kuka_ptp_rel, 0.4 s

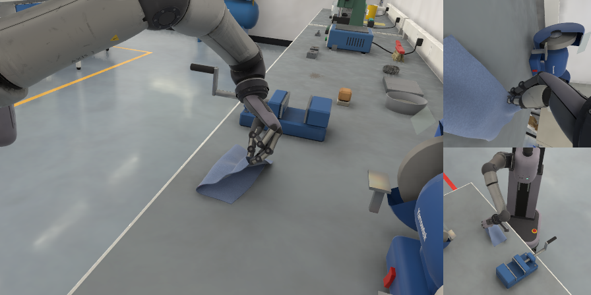R joints 122 13 35 76 106 92 -87, 523 -187 866, -46 -18 -87, 47 -88 -6, 0, tips 13 34 106, 21 41 105, 5 44 108, -8 36 47. Torso joints 657. Camera 161 -702 1197, 44 78 -45, 89 -45 8

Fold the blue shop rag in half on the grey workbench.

PTP_REL {A1 6.06, A2 8.07, A3 -0.31, A4 13.28, A5 -5.64, A6 -10.72, A7 6.02}
